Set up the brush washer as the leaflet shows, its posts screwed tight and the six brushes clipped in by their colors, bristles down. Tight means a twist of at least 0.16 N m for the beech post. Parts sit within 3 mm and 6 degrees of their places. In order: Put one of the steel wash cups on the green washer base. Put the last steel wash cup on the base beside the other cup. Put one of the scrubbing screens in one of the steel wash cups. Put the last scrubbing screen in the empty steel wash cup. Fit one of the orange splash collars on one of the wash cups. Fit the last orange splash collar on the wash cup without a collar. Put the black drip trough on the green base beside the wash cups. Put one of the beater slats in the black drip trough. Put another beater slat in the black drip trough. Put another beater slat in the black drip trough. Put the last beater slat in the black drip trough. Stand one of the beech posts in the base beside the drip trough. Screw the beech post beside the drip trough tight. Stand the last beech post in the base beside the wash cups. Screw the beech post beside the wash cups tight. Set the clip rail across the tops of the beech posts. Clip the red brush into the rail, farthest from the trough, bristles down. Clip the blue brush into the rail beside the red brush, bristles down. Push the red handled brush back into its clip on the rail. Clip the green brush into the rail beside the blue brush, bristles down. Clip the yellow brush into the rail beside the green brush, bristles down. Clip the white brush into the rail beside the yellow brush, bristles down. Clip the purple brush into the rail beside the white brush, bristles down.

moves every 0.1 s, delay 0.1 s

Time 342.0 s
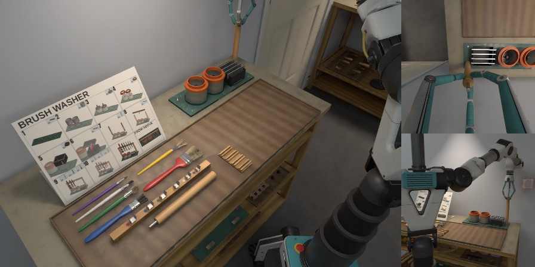C546 R542652570496600502402496479019t500484699i515503699m489513699e604556503

R502498499500555500500
R503498499500549500500
R503498499500538500500i493495497m503480495
R503498497500528500500i498492498
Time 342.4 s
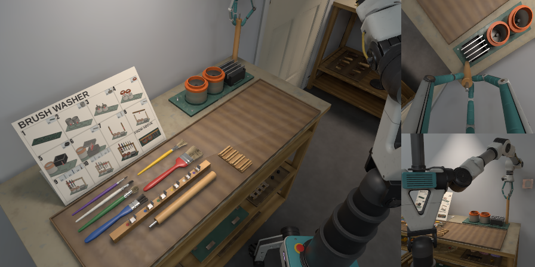C546 R542652570497600504407496536019t500482699i506513698m493514699e601553500

R503498496500522500500i498490498m501481496
R502498496500519500500
R500498497499518500500
R500498497499518500500i493491497m501482496
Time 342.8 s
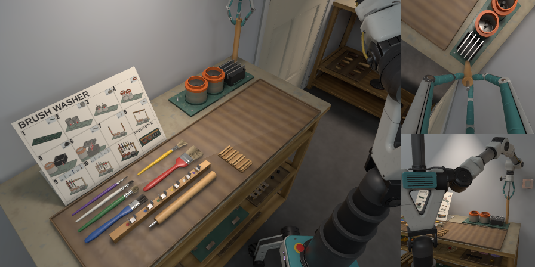C546 R543651570498600505421496561019t500482699i511511698m492513698e600551499

R499499496499518500500i491490496m505487496
R499498497500518500500i489489496m506490496
R499498498500515500500i488488495m509497497
R500498499500510500500i490488496m512497497
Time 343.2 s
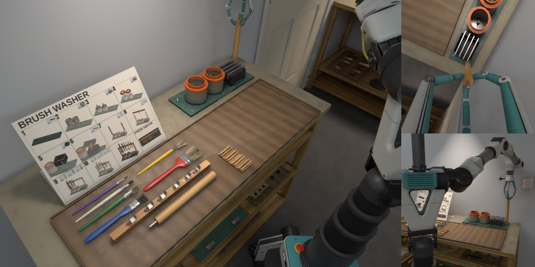C546 R544651570500600504435496576020t500483699i513510699m484502698e598551498

hold
hold
R500499498
Ri490488495m512497496
